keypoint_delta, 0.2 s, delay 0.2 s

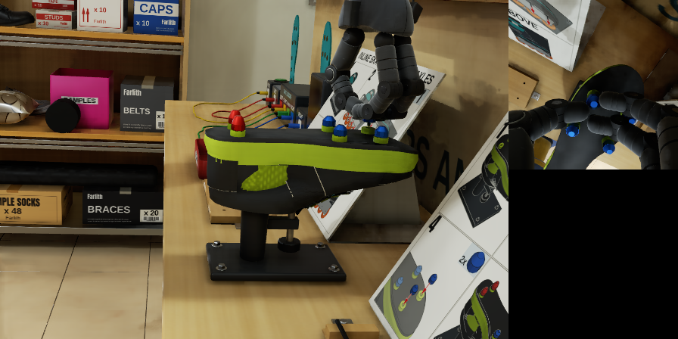R 161 153 879, 1 100 0, 56 -1 -83, 4, tips 0 -16 159, 15 16 160, -15 4 158. Base. Camera 359, 2 26 97, 100 -7 0

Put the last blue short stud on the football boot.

R500502500502500495497500503t500504498i500493497m500500500 B500500500
